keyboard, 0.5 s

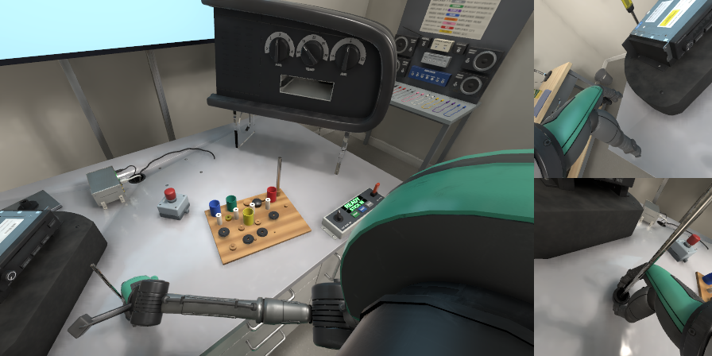R -307 627 237, -23 96 -15, -54 0 84, 30, tips 15 25 124, 23 69 126, 6 70 125, -10 42 56, -22 41 51. L -497 465 49, 1 100 -1, 97 -1 -23, 96, tips 15 12 123, 21 -106 124, 4 -106 125, -13 -107 122, -28 -104 102. Base. Head -42 38. Camera 1412, 2 64 77, 100 -3 0

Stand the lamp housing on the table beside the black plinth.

R> f4 x15
